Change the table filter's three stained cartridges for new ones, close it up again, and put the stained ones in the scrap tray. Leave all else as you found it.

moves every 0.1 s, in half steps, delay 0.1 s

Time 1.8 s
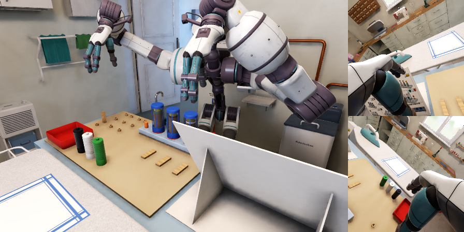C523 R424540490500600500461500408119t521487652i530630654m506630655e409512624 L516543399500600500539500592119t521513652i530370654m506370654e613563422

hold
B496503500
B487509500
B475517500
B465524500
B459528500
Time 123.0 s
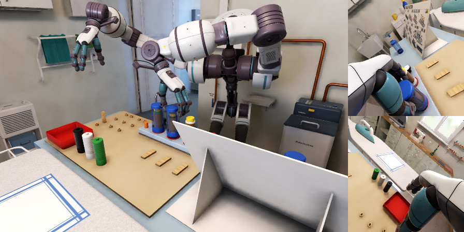C523 R406540501500600500462500408119t521487652i530630654m506630654e431517634 L498582457501600500429500570064t521484653i530400655m506400655e588504464

L502498501501586503500e575500471
L502498501502584501500e583532453
L500500500501584503500
L501504498501584503500
L502502501501586503500e592532467
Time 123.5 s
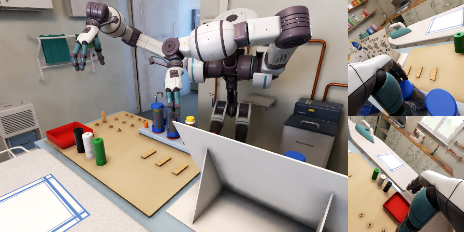C523 R406540501500600500462500408119t521487652i530630654m506630654e431517635 L498581457501600500501500600064t521484653i530400655m506400655e608507455

L502500501501586503500e592536472
L502498501501584503500e588544472
L500500500503584503500e579552473
L499500497503582503500e567554476
L501500498504580502500e552558479
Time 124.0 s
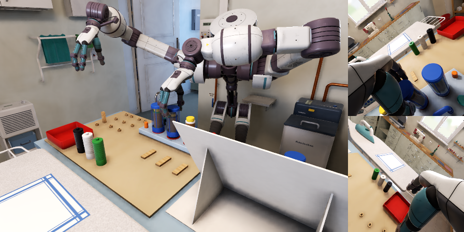C523 R406540501500600500462500408119t521487652i530630654m506630654e431517635 L498582458501600499573500568063t521484653i530400655m506400655e629517448

L501500498504576502500e536560481
L499500497503570503500e525558482
L499500497504552502500
L501502498504534502500
L500502500504516502500
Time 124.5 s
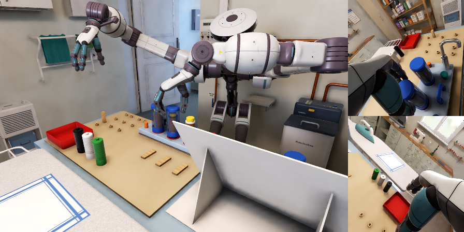C523 R406540501500600500462500408119t521487652i530630654m506630654e431517635 L498581457500600499600500509063t521484653i530400655m506400655e637530443

L500500500502504501500
hold
Lt500497500i500502500m500503500
Lt500495500i500505500m500505500
Lt500495500i500505500m500505500
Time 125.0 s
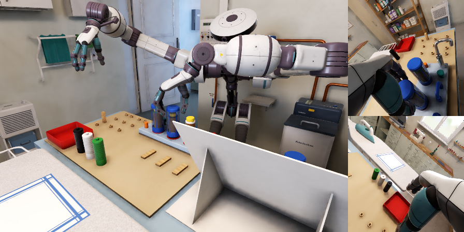C523 R406540501500600500462500408119t521487652i530630654m506630654e431517635 L499582458500600500600500502061t522483653i530401655m506402655e638533442

Lt500496500i500505500m500505500
Lt500496500i500505500m500505500
Lt500501500i500505500m500505500
L498500499500498500500i501500500m500505500
L498500499500490500500t500493499i500504499m500502499
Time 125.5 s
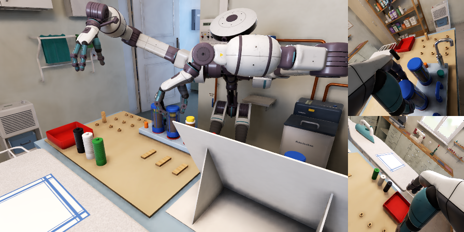C523 R406540501500600500462500408119t521487652i530630654m506630654e431517635 L498582458500600500600500502051t522480653i530407655m506409655e638533442

L500500500500482500500t501481497i500511498m500504498
L502500501500474500500t502471494i499517496m500507497
L502498501500464500500t503471494i499517496m500508498e500462511
L500498500498454499500t503472494i499519496m500509498e492452514
L498498499498448499500e483452515
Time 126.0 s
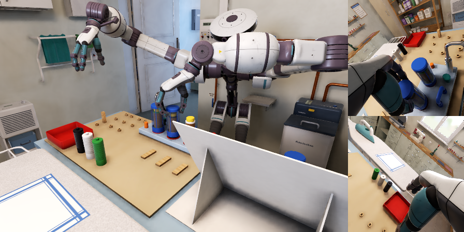C523 R406540501500600500462500408119t521487652i530630654m506630654e431517635 L499582458500600501596500526047t521477653i530408654m506410654e638528444

L500498500500442500500e474454515
L500500500500438500500t504471494e465454516
L500500500498436499500e455456518
L499500502498436499500e447460519
L497500501499436497500e441462521
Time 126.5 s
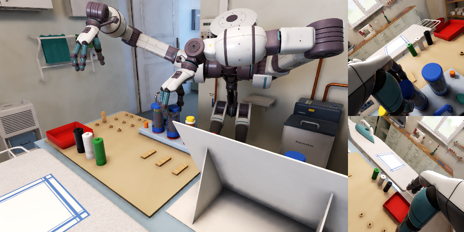C523 R406540501500600500462500408119t521487652i530630654m506630654e431517635 L498582458499600501567500574047t521477653i530409654m506411654e630516448

L498500499499438497500e436464523
L498500499499438497500e434482518
L498500499499436497500e432510506
L498502499499436497500
L498502499499436497500
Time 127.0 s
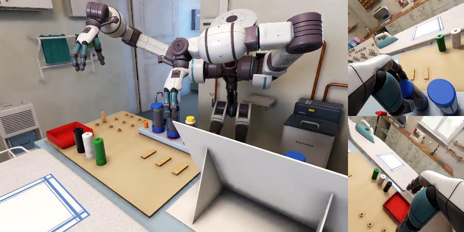C523 R406540501500600500461500408119t521487652i530630654m506630654e431517634 L498581458499600500513500599047t521477653i530409654m506411654e614511452

L497500501499436497500e433482526
L497500501501436498500e435476531
L497500501501436498500e439486526
L497500501501438498500e441500521
L497500501501438498500e445508518
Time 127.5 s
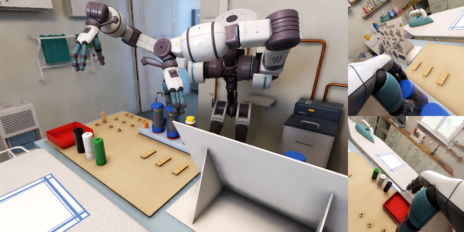C523 R406540501500600500462500408119t521487652i530630654m506630654e431517634 L498581458499600500454500589047t520477653i530409654m505411654e598508458

L497502501501438498500e449498524
L499502502501442498500e454482531
L499500502501446498500e460474533
L499500502501454498500e467488523
L498500499503464499500
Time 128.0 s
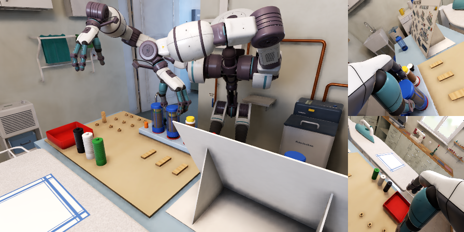C523 R406540501500600500462500408119t521487652i530630654m506630654e431517634 L498581458499600499415500552047t521477653i530409655m505411654e586506464

L498500499503474499500
L500500500503482499500e492518494
L500500500500490500500e497516492
Lt505472494
hold
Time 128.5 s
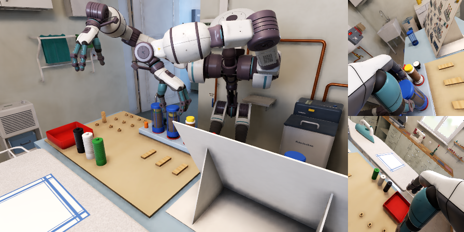C523 R406540501500600500462500408119t521487652i530630654m506630654e431517635 L498581458500600499406500535047t521477653i530409655m505411654e582508465

hold
Lt503481497i499512498m501506499
Lt500496500i500503500m500501500
Lt499500500i500499500m500499500
Lt500501500
Li500499500m500499500
Lm500499500
Lt500503500i500497500m500496500
Lt500507500i500492500m500490500
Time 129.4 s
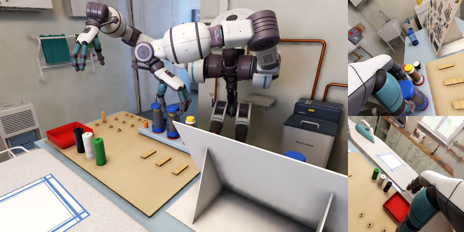C523 R406540501500600500462500408119t521487652i530630654m506630654e431517635 L498581458500600499407500536052t521479653i530406655m505409655e582509465

hold
Lt501503500i500497500m500495500
Lt501500500
Lt500499500
L500500500500504500500t500499500
L500500500500516500500e504476510
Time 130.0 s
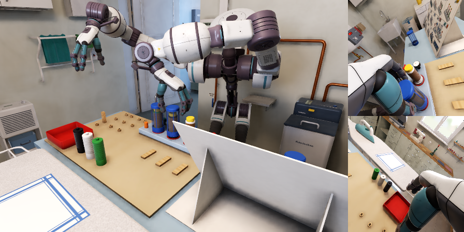C523 R406540501500600500462500408119t521487652i530630654m506630654e431517635 L498581458500600499407500536065t521485653i530400655m505399655e582509465

L500500500500532500500e510460517
L500498500500548500500e522466509
L500500500502562501500e536478496
L500498500502574501500e552494479
L501498498499582502500e565502469
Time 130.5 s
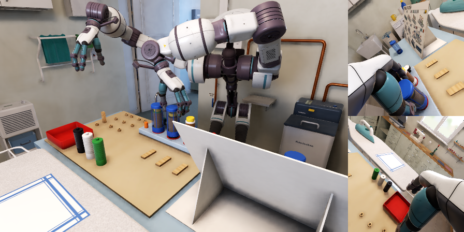C523 R406540502500600500462500408119t521487652i530630654m506630654e431517635 L498581458500600500430500571065t521484653i530400655m505399655e587502466

L501500498499584502500e573500470
L502500501499584502500e578514464
L501500503501584503500e585556443
L501500498501586503500e591564443
L502502496501586503500e592548456
